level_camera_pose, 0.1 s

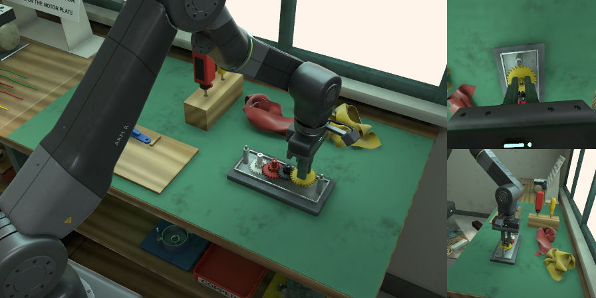R 168 758 740, 0 100 0, -52 0 -85, 12. Base. Camera 826, -1 68 73, 100 1 0
R542690435500600500448500415012 B500500500

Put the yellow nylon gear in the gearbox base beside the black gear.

R542690435500600500448500415000
